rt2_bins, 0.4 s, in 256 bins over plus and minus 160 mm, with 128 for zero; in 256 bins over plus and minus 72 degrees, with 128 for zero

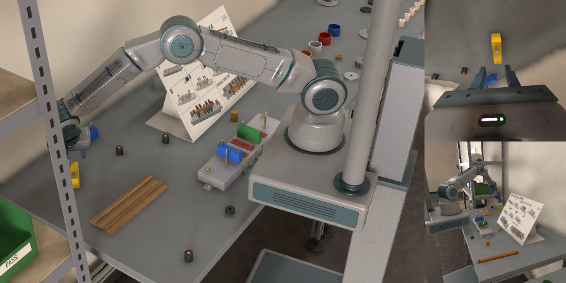R 678 255 94, 25 -36 -90, 81 58 0, 42. Base. Camera -196 1277 1148, 32 -72 -62, -92 -40 0

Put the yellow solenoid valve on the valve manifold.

0 131 131 119 128 128 128 157 128 128 128
